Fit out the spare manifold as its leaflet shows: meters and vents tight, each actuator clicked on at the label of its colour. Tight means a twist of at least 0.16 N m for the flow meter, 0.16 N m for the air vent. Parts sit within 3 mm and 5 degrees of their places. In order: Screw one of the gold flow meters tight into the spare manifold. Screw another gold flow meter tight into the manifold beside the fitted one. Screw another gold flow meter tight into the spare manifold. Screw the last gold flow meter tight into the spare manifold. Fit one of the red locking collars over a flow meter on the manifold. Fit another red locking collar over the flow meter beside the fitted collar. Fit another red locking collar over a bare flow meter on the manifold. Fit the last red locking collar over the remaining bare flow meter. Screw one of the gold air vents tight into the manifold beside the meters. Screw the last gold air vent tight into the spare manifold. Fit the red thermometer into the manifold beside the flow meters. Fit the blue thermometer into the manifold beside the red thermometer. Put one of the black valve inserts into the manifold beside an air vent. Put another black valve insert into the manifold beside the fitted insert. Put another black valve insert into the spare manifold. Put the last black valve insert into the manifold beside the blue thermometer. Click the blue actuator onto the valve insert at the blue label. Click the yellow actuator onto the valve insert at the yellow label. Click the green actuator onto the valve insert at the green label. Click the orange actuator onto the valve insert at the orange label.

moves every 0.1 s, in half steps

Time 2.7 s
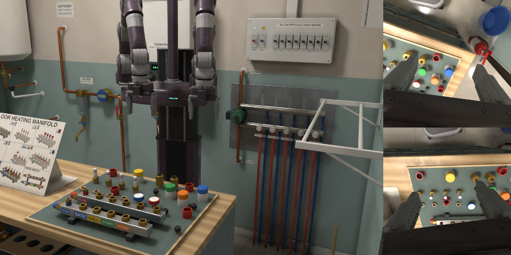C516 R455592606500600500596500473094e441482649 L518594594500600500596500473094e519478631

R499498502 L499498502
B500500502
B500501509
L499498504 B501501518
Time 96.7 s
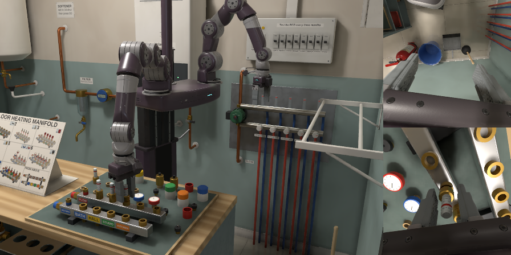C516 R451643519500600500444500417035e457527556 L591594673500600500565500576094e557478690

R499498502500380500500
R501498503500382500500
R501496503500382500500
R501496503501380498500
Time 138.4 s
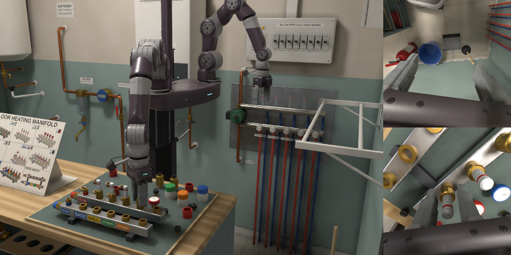C516 R464644513500600500437500578035e465531556 L591594673500600500565500576094e557478690

R499496502500394500500
R499498504500420500500
R500498504498452499465
R500498504498478499500
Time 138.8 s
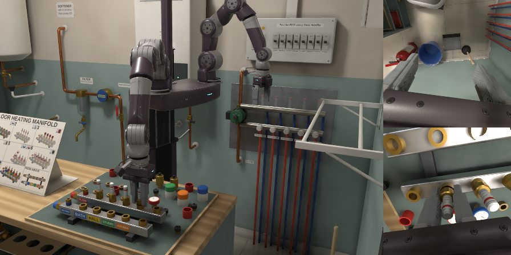C516 R464644513500600500407500537024e466531556 L591594673500600500565500576094e557478690

hold
hold
R499496502500516500500
R499494502500544500500
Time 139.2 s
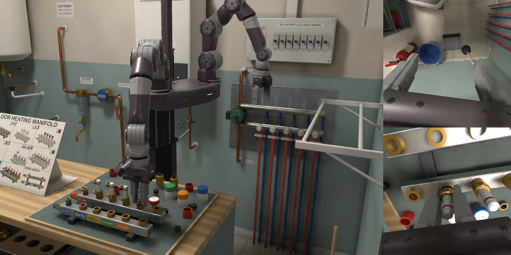C516 R464644513500600500410500543023e466531556 L591594673500600500565500576094e557478690

R499494502500574500500
R499494502500600500500
R499494502500614500500
R499496502500618500500
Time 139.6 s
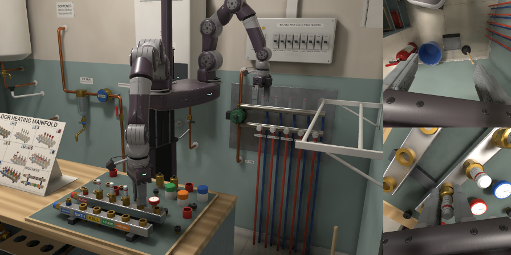C516 R464644513500600500461500592023e465531556 L591594673500600500565500576094e557478690

R499496502500618500500
R499496502500620500500
R499496502500620500500
R499496502500620500500
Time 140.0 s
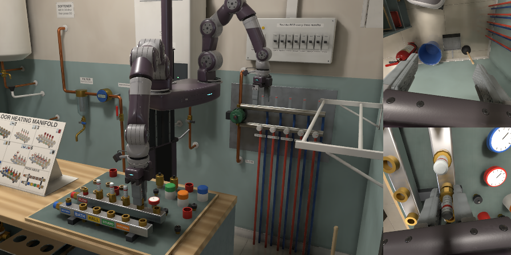C516 R464644514500600500545500589023e465531556 L591594673500600500565500576094e557478690

R499496502500620500500
R500496500500618500500
R500496500500618500500
R500496500500620500500
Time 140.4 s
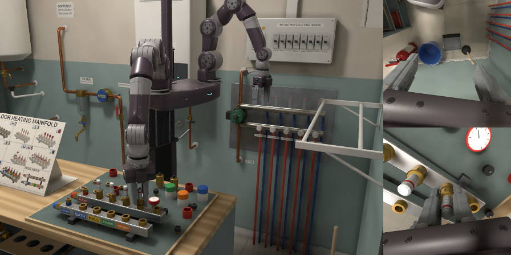C516 R464644514500600500597500524023e465532556 L591594673500600500565500576094e557478690

R500496500500620500500
R500496500500618500500
R498496499500618500500
R497496501500620500500
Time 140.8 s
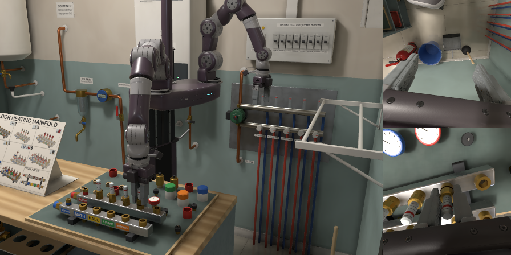C516 R464644514500600500582500443023e466532557 L591594673500600500565500576094e557478690

R498496499500620500500
R498496499500620500500
R498496499500618500500
R497498501500618500500
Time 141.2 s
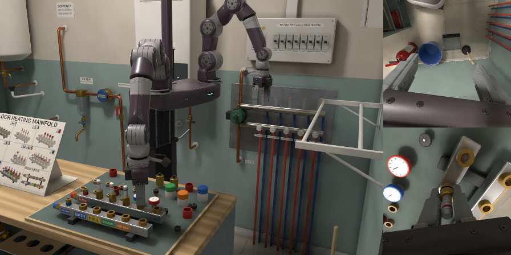C516 R464644513500600500510500400023e465532557 L591594673500600500565500576094e557478690

R497496501500620500500
R497496501500620500500
R497496501500620500500
R497496501500618500500
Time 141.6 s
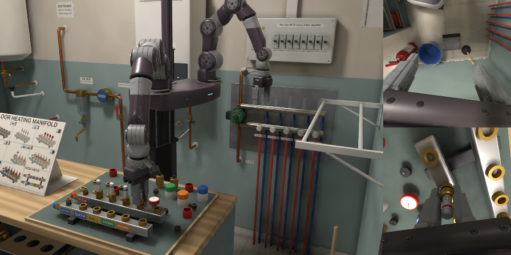C516 R464644513500600500430500428023e465532557 L591594673500600500565500576094e557478690

R497496501500604500500
R497498501500580500500
R497498501500550500500
R497498501500522500500
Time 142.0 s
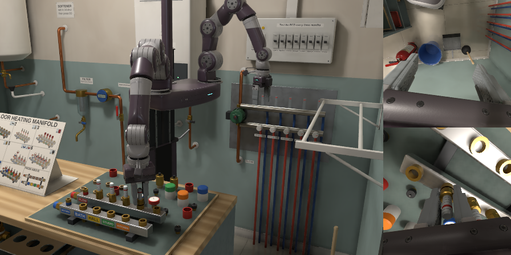C516 R464644513500600500404500471023e465532557 L591594673500600500565500576094e557478690

hold
hold
R497498501500500500515
R497498501500500500512
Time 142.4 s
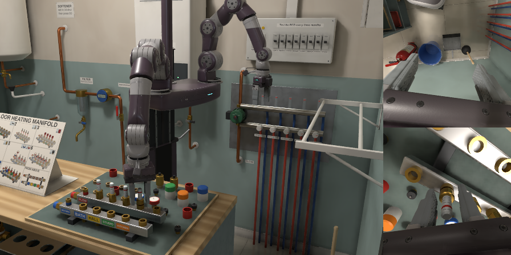C516 R464644513500600500404500472038e465532557 L591594673500600500565500576094e557478690

R499498504
hold
R500496504500494500500
R500496504500470500500
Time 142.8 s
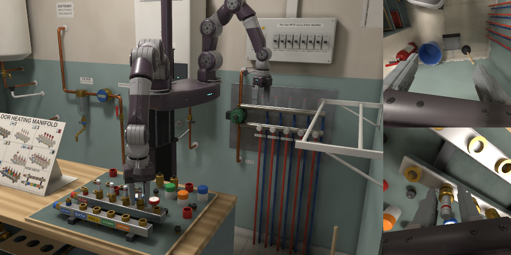C516 R464644513500600500405500468035e465532556 L591594673500600500565500576094e557478690

R500496504500442500500
R500498504500412500500
R499498504500392500500
R499498502500382500500
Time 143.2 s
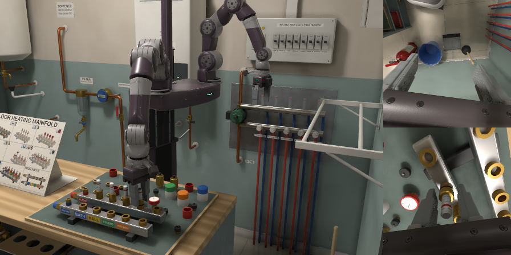C516 R464644513500600500445500417035e465532557 L591594673500600500565500576094e557478690

R499496502500380500500
R499496504500382500500
R499496504500382500500
R500498504500382500500
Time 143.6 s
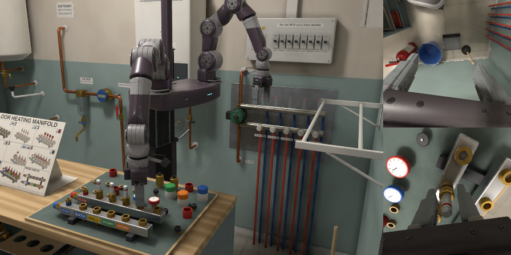C516 R464644513500600500527500404035e465532557 L591594673500600500565500576094e557478690

R501498503500380500500
R499498502500380500500
R499496502500382500500
R499496504500382500500
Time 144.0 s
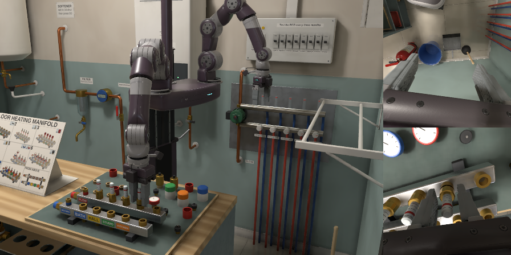C516 R464644513500600500591500458035e465532557 L591594673500600500565500576094e557478690

R499498504500380500500e500496494 Le500502500
R499498504500380500500
R501498503500380500500
R501498503500382500500
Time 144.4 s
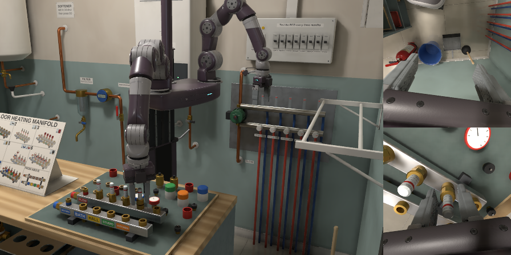C516 R464644513500600500591500541035e465531556 L591594673500600500565500576094e557478690

R499496502500382500500
R499496502500380500500
R499496502500380500500
R501498503499380502500
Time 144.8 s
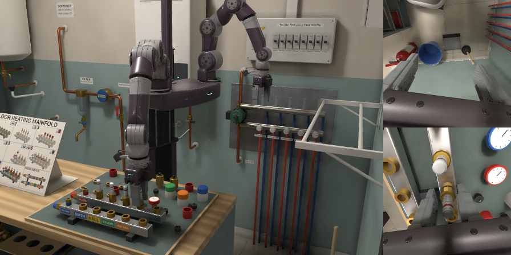C516 R464644513500600500528500596035e465531556 L591594673500600500565500576094e557478690

R501498503499382502500
R501498503500382500500
R499498504500380500500
R499498504500380500500
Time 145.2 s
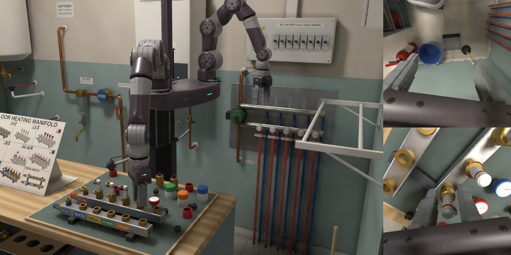C516 R464644513500600500445499584035e466531556 L591594673500600500565500576094e557478690

R499496504500386500500
R499496502500408500500
R499498502498434499465
R499498502498466499500
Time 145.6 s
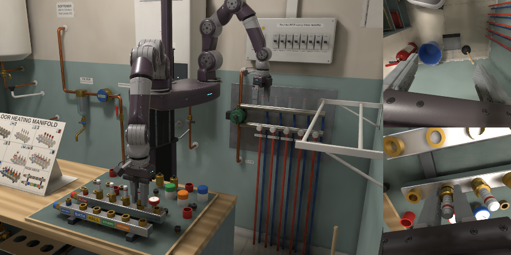C516 R464644513500600500407500538024e466531556 L591594673500600500565500576094e557478690

R499496504500488500500
hold
R499496504500506500500
R499496504500530500500
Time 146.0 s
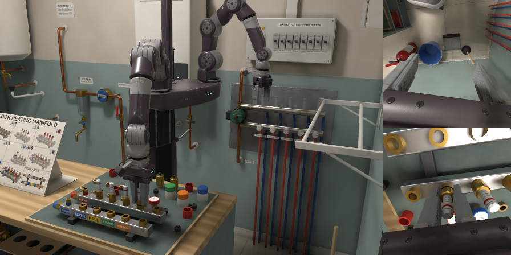C516 R464644513500600500408500539023e466531556 L591594673500600500565500576094e557478690

R499496502500558500500
R501496503500588500500
R501496503500608500500
R501496503500616500500
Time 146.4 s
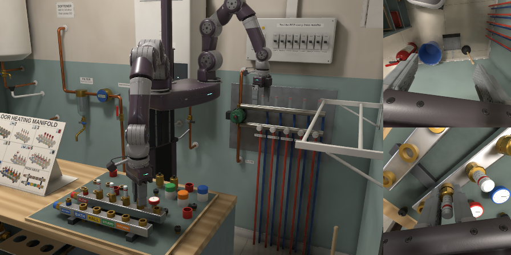C516 R464644513500600500452500588023e466531556 L591594673500600500565500576094e557478690

R501496503498618499500
R501496503498620499500
R499498502500620500500
R500498500500620500500
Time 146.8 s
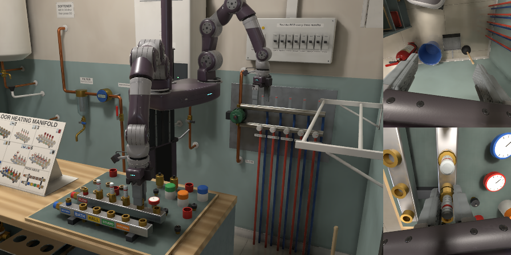C516 R464644514500600500535500594023e466531556 L591594673500600500565500576094e557478690

R500498500498620499500
R500498500498618499500
R500498500500618500500
R501498498500620500500
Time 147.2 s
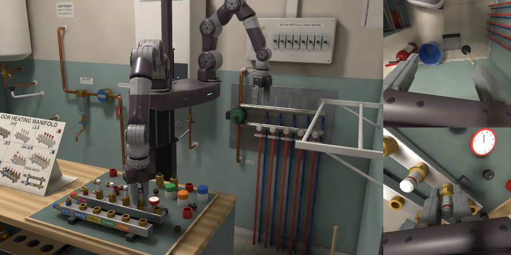C516 R464644514500600501594500535023e465532556 L591594673500600500565500576094e557478690

R501498498497620501500
R498498499497620501500
R498498499500620500500
R498498499500620500500
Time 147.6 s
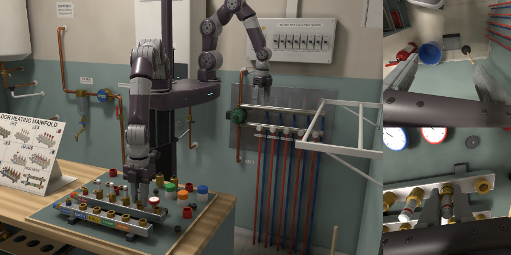C516 R464644514500600501587500451023e465532556 L591594673500600500565500576094e557478690

R498498499499618502500
R498498499499618502500
R496498499499620502500
R496498499499620502500
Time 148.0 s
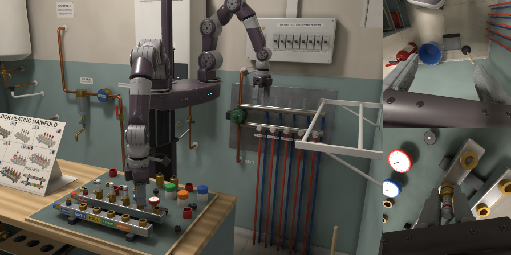C516 R464644514500600500520500402023e466532556 L591594673500600500565500576094e557478690

R496498500499620502500
R496498500499618502500
R496498500499618502500
R495498502499620502500
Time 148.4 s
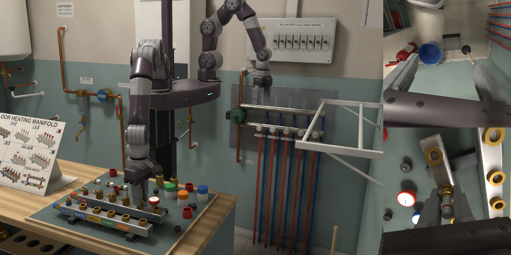C516 R464644513500600500439500421023e465532556 L591594673500600500565500576094e557478690

R497498503500614500500
R497498503500594500500
R497498503500566500500
R497498503500534500500
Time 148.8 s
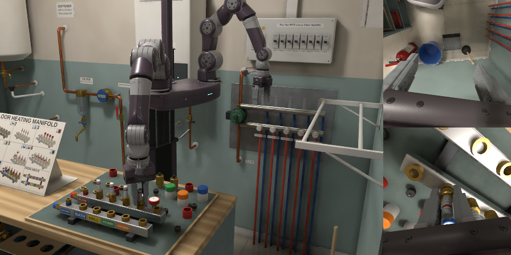C516 R464644513500600500405500469023e465532556 L591594673500600500565500576094e557478690

R497498503500512500500
hold
hold
R497498503500498500515
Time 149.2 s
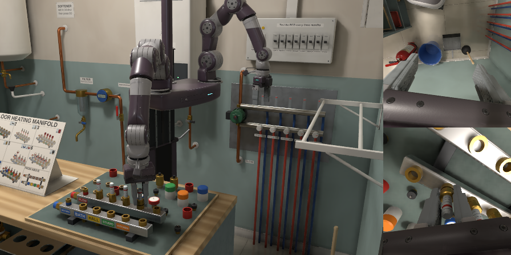C516 R464644513500600500404500472026e465532556 L591594673500600500565500576094e557478690

R497498503500498500512
R499498504
hold
R501498503500496500500
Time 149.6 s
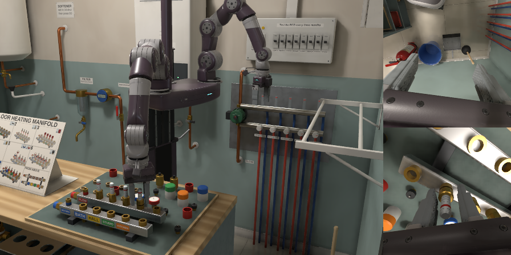C516 R464644513500600500404500471035e465532556 L591594673500600500565500576094e557478690

R501498503499472502500
R500498504499442502500
R499498504500412500500
R499498502500392500500
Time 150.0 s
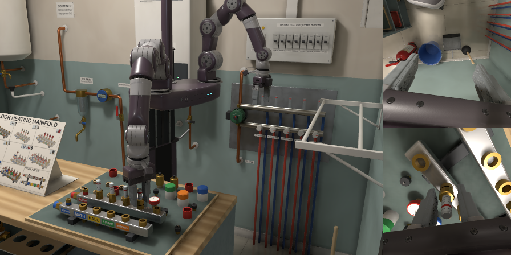C516 R464644513500600500428500430035e465532556 L591594673500600500565500576094e557478690

R499496502500384500500
R500496504500380500500
R500498504500380500500
R501498503500380500500
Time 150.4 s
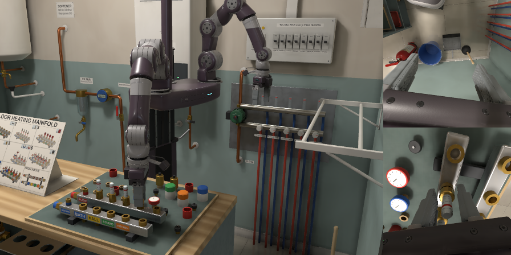C516 R464644513500600500506500400035e466532556 L591594673500600500565500576094e557478690

R499498502500382500500
R499496502500380500500
R499496504500380500500
R499496504502382501500
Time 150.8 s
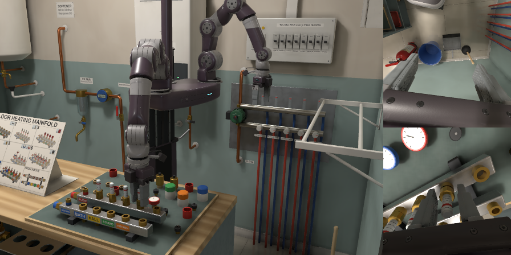C516 R464644513500600500580500440035e465532556 L591594673500600500565500576094e557478690

R499498504502382501500
R501498503500382500500
R501498503500382500500
R499496502500380500500
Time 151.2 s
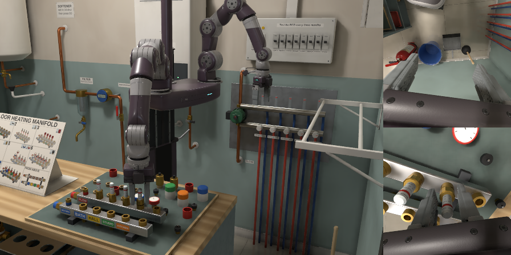C516 R464644513500600500598500521035e466532556 L591594673500600500565500576094e557478690

R499496502500380500500
R499496504500380500500
R500498504500380500500
R501498503500382500500
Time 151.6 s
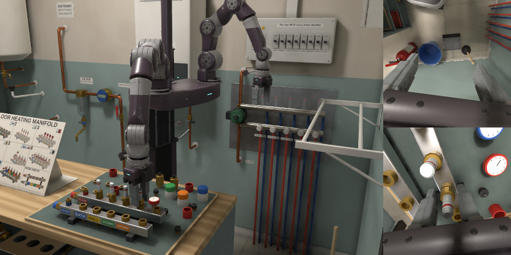C516 R464644513500600500547500588035e465532556 L591594673500600500565500576094e557478690

R501498503500382500500
R499496502500382500500
R499498504500380500500
R499498504498380499500
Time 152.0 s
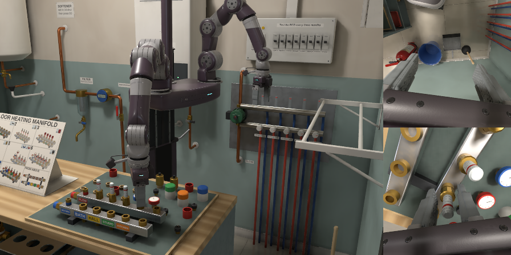C516 R464644513500600500464500593035e466532556 L591594673500600500565500576094e557478690

R499498504498382499500
R499496502500386500500
R499498502500408500500
R499498502500434500465
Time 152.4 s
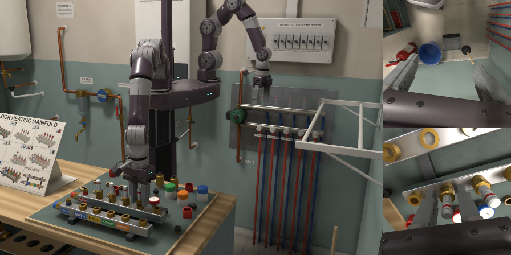C516 R464644513500600500411500545035e465532556 L591594673500600500565500576094e557478690

R499498504500466500500
hold
hold
R499496504500506500500
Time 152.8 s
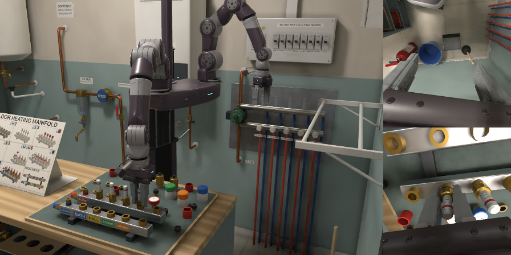C516 R464644513500600500407500537023e465532556 L591594673500600500565500576094e557478690

R500498504500528500500
R500498504500558500500
R500498504500588500500
R499498502500608500500
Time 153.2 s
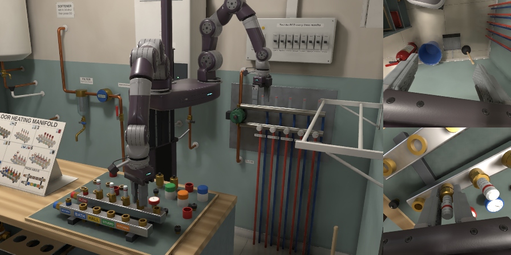C516 R464644513500600500434500575023e465532556 L591594673500600500565500576094e557478690

R501498503500616500500
R501498503500620500500
R501496503500620500500
R499496502499618502500
